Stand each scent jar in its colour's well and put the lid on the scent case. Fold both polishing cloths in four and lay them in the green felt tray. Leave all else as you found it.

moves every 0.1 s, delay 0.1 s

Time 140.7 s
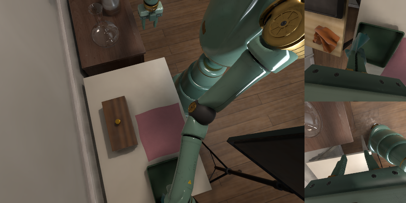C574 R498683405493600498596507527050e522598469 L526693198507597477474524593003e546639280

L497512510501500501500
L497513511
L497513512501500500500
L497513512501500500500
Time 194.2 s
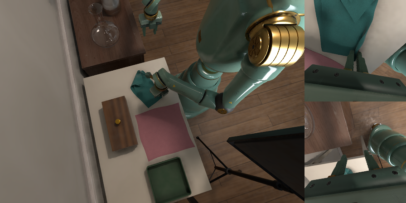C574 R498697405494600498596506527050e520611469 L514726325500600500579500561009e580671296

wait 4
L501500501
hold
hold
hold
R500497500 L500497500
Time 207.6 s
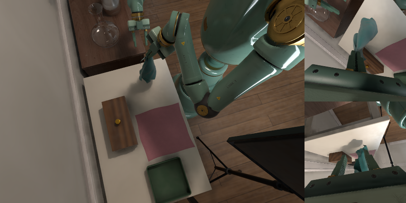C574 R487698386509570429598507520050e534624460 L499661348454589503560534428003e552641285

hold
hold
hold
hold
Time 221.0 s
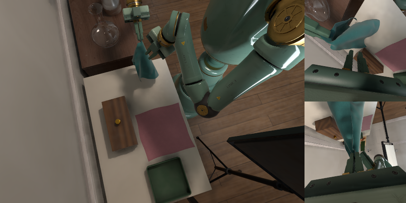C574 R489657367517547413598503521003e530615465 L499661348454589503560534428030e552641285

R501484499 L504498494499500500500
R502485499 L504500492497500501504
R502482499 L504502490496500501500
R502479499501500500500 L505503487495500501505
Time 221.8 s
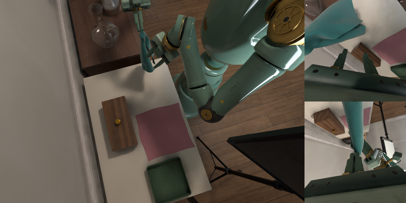C574 R490640366517548414598503521003e528607469 L503662339451587493560528425045e556640280

R502479499501500500500 L505503487495500501500
R502482499 L505502489495500501500
R501486499 L504502491496500501500
R501490499 L503502494498499501500
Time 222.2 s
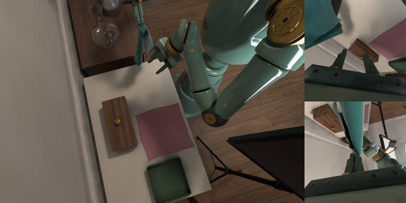C574 R491632366517549415598503521003e526603470 L505663334450585487559523423048e558639277

R501494499
L500500499499500500505
L500499499
L500499500500500500497
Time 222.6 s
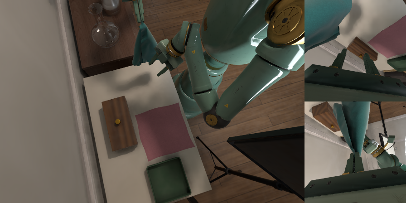C574 R492630365517549415598503521003e526602470 L505664333449585485559522423053e558639276

hold
hold
L501500500
hold
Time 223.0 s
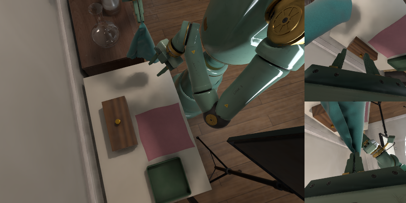C574 R491630365517549415598503521003e526602470 L505664332449585486560522423050e558639276

hold
hold
hold
hold
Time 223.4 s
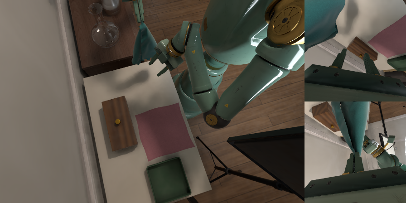C574 R492630365517549415598503521003e526602470 L505664333449585486560522423050e558639276

hold
hold
hold
hold
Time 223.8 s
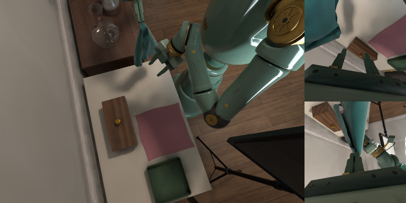C574 R492630365517549415598503522003e526602470 L505664333449585486560522423050e558639276

hold
hold
hold
hold
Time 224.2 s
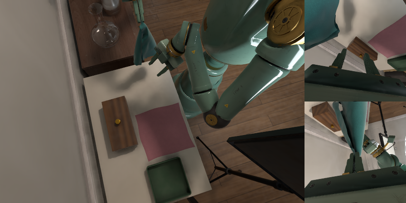C574 R491630365517549415598503521003e526602470 L505664333449585486560522423050e558639276

hold
hold
hold
hold
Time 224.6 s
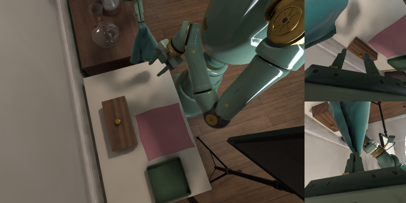C574 R491630365517549415598503521003e526602470 L505664333449585486560522423050e558639276

hold
hold
hold
hold
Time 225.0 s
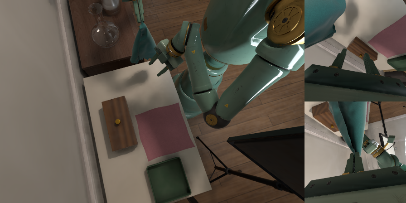C574 R491630365517549415598503521003e526602470 L505664333449585486560522423050e558639276

hold
hold
hold
hold
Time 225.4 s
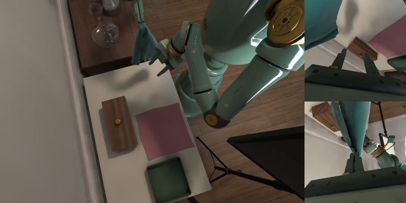C574 R491630365517549415598503521003e526602470 L505664333449585486560522423050e558639276

hold
hold
hold
hold
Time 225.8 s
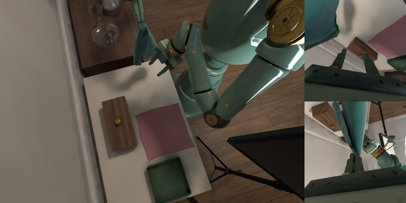C574 R491630365517549415598503521003e526602470 L505664333449585486560522423050e558639276

hold
hold
hold
hold
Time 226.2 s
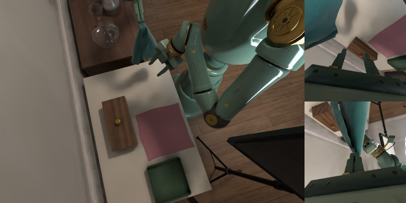C574 R491630365517549415598503521003e526602470 L505664333449585486560522423050e558639276

hold
hold
hold
hold
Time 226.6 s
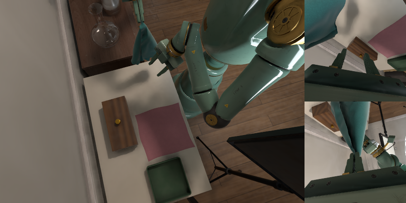C574 R491630365517549415598503521003e526602470 L505664333449585486560522423050e558639276

hold
hold
hold
hold
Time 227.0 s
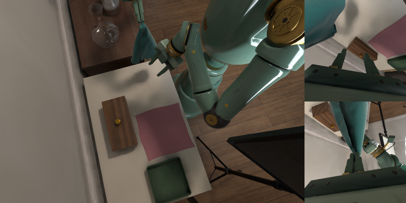C574 R491630365517549415598503521003e526602470 L505664333449585486560522423050e558639276

hold
hold
hold
hold
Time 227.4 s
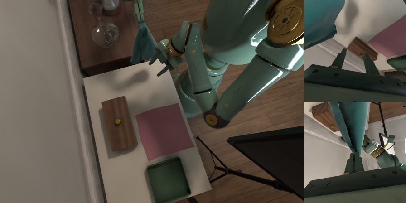C574 R491630365517549415598503521003e526602470 L505664333449585486560522423050e558639276

hold
hold
hold
hold
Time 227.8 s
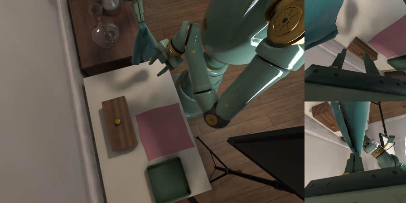C574 R491630365517549415598503521003e526602470 L505664333449585486560522423050e558639276

hold
hold
hold
hold
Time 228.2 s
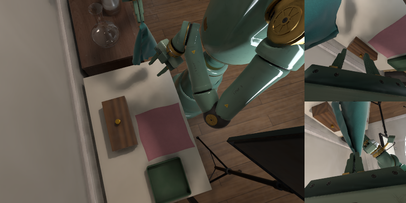C574 R491630365517549415598503521003e526602470 L505664333449585486560522423050e558639276

hold
R500500500501500501500
R501501500501498501500
R501502500501495501500
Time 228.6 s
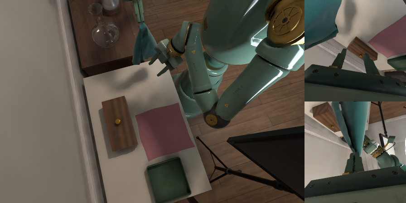C574 R492630365518550415597504523003e526602470 L505664333449585486560522423050e558639276

R501505499502492501500
R501506498503490502500
R502507498503489502500
R502507499503490502500
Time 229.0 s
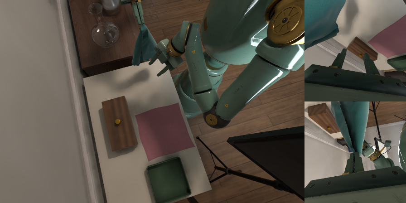C574 R492633365528553420593505536003e523601465 L505664332449585486560522423050e558639276

R502507499503490502500
R502507498504489502500
R501507498504489503500
R501507498503490503500
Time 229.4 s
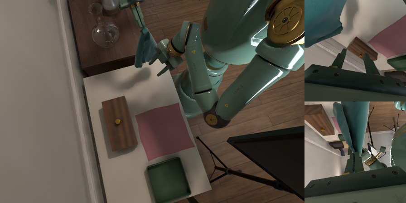C574 R492636364538558428586506551003e519598458 L505664333449585486560522423050e558639276

R502507499503490502500
R502506499503489502500
R501507499504489502500
R501507498504490502500
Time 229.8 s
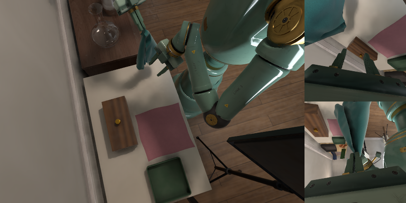C574 R493639364547563438577506564003e517596450 L505664333449585486560522423050e558639276

R502507498503490502500
R502507499503489502500
R501506499503489502500
R501507498503490502500
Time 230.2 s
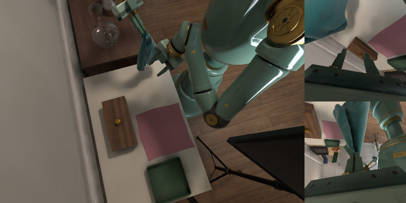C574 R493642363555567449565504576003e515593441 L505664333449585486560522423050e558639276

R502507498504490503500
R502507499504489503500
R502507499503489502500
R501507499503490502500
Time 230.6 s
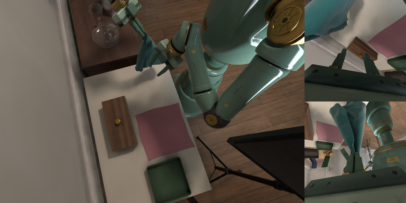C574 R494646362559571462552503585003e514591431 L505664332449585486560522423050e558639276

R501506499503491502500
R501505499503492502500
R501504499502493501500
R501502499501495501500
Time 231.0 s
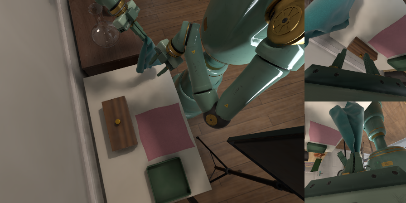C574 R494648362562573472541500591003e515591422 L505664332449585486560522423050e558639276

R501501499
hold
hold
hold
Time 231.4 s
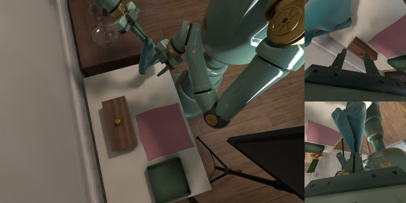C574 R494649361562574473540500592003e515590421 L505664333449585486560522423050e558639276

hold
hold
hold
hold
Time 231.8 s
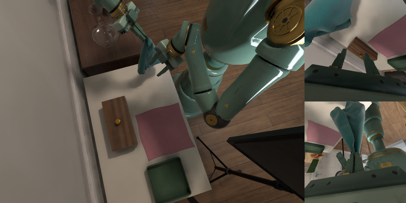C574 R494649361562574473540500592003e515590421 L505664332449585486560522423050e558639276

hold
hold
hold
hold
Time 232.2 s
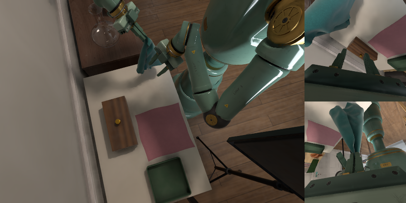C574 R494649361562574473540500592003e515590421 L505664332449585486560522423050e558639276

hold
hold
hold
hold
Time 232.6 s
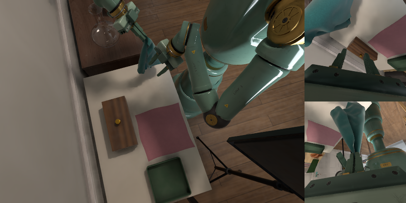C574 R494649361562574473540500592003e515590421 L505664332449585486560522423050e558639276

hold
hold
hold
hold
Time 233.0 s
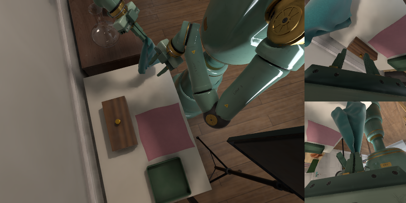C574 R494649361562574473540500592003e515590421 L505664332449585486560522423050e558639276

hold
hold
hold
hold
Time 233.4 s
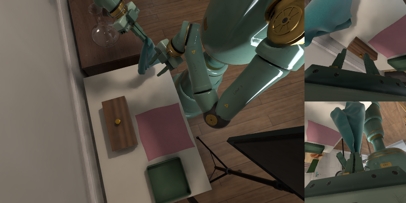C574 R494649361562574473540500592003e515590421 L505664332449585486560522423050e558639276

hold
hold
hold
hold
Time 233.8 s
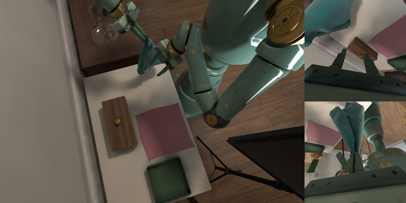C574 R494649361562574473540500592003e515590421 L505664332449585486560522423050e558639276

hold
hold
hold
hold
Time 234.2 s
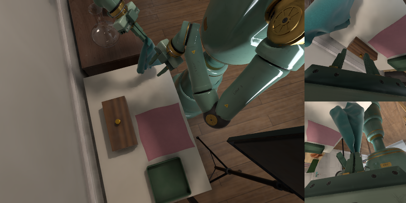C574 R494649361562574473540500592003e515590421 L505664332449585486560522423050e558639276

hold
hold
hold
hold
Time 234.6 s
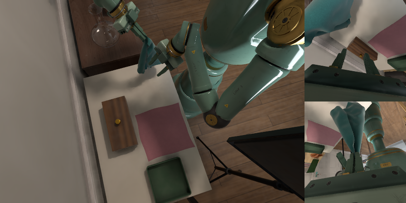C574 R494649361562574473540500592003e515590421 L505664332449585486560522423050e558639276

hold
hold
hold
hold
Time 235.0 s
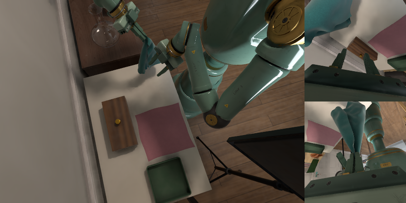C574 R494649361562574473540500592003e515590421 L505664332449585486560522423050e558639276

hold
hold
hold
hold
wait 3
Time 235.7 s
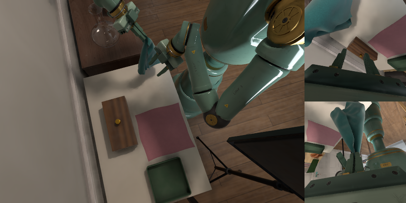C574 R494649361562574473540500592003e515590421 L505664332449585486560522423050e558639276

hold
hold
hold
hold
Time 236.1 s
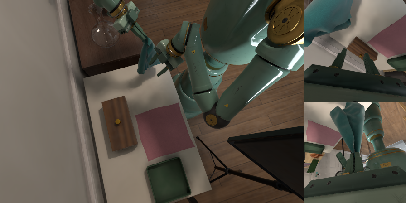C574 R494649361562574473540500592003e515590421 L505664332449585486560522423050e558639276

hold
hold
hold
hold
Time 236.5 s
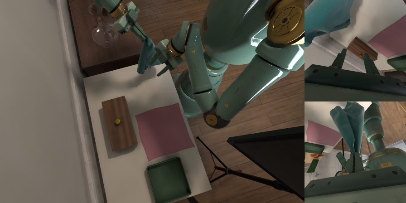C574 R494649361562574473540500592003e515590421 L505664332449585486560522423050e558639276

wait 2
L500500500
L498503499500499498500
L494510497501497493500e499502505
L490517496503495488500e499504508
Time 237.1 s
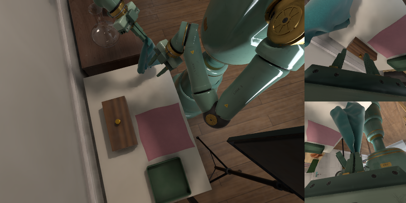C574 R494649361562574473540500592003e515590421 L504666332454587485562520424050e558640277

L488524495507493483500e498506511
L488528495511490479500e498507514
L491529497516488476500e498507516
L494527501521488474500e499507517
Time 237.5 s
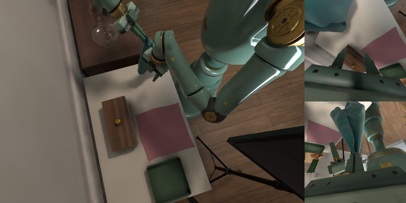C574 R494649361562574473540500592003e515590421 L499678330484599495577509437050e557642283

L497523506527487474500e499507518
L499517511531485476500e500507517
L499511513533485479500e501506516
L498504514532486483500e502505515
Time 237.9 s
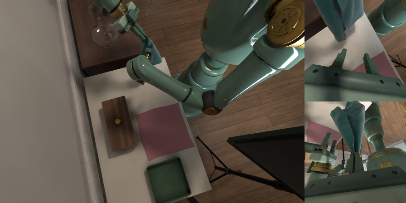C574 R494649361562574473540500592003e515591421 L498686334517590540590502457050e557645291

L497500513527488488500e502504513
L498498510521490492500e502504509
L498498506513493495500e502503506
L499499502506497498500
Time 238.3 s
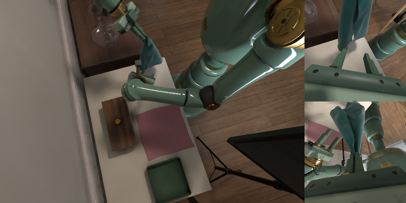C574 R494649361562574473540500592003e515591421 L496685338521569569596500471050e557647295

hold
hold
L503504505499500500492
L504509510500500500484
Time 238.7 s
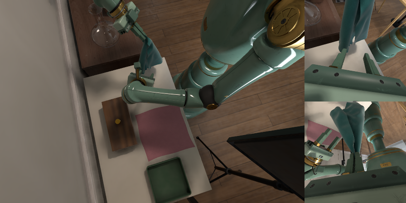C574 R494649361562574473540500592003e515591421 L497686339521568570596500472042e558647296

L506513515500500500500
L507516518
L507518519
L507517518
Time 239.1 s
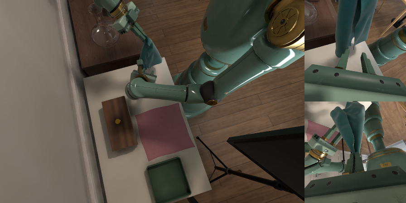C574 R494649361562574473540500592003e515591421 L499693347521568570596500472034e560649302

L507515517
L506514515500500500503
L504511512
L503508509500500501495
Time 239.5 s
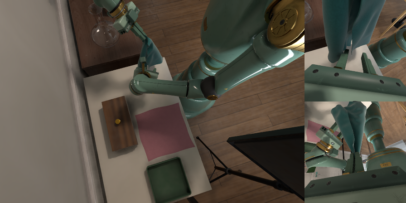C574 R494649361562574473540500592003e515591421 L502699353521568570596500472037e561650307

L502504505
hold
hold
L501499500500500500490
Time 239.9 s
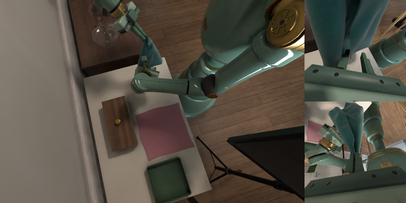C574 R494649361562574473540500592003e515591421 L502700354520568570596500472032e562650307

hold
hold
L500500500500500500489
hold
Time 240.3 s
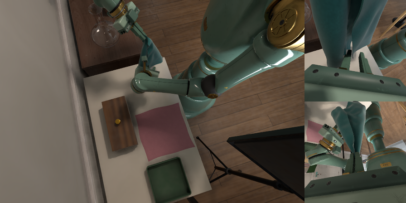C574 R494649361562574473540500592003e515591421 L502700354521568570596500472011e562651307

hold
L500499500500499500489
hold
hold
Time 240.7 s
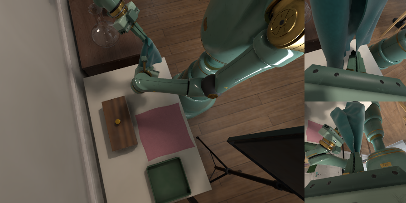C574 R494649361562574473540500592003e515591421 L502700354520568571596500473002e562651307

hold
hold
hold
hold
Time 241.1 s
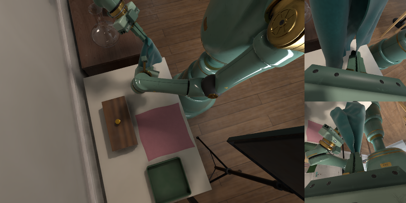C574 R494649361562574473540500592003e515591421 L502700354520568571596500473002e562651307

hold
hold
hold
hold
hold
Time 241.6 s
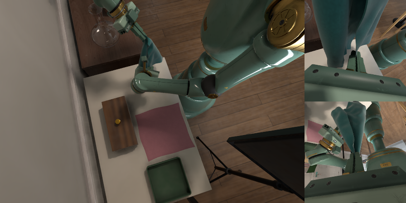C574 R494649361562574473540500592003e515591421 L502700354520568571596500473002e562651307

hold
hold
hold
hold
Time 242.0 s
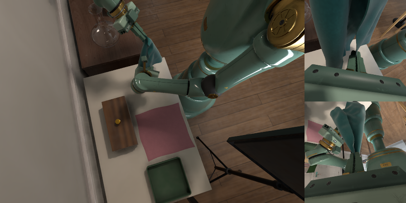C574 R494649361562574473540500592003e515591421 L502700354520568571596500473002e562651307

hold
hold
R499500501501502501500 L500497496498498500500e503501501
R498501501501505501500 L500495492496495500500
R496502501501508502500 L499492488494493500500
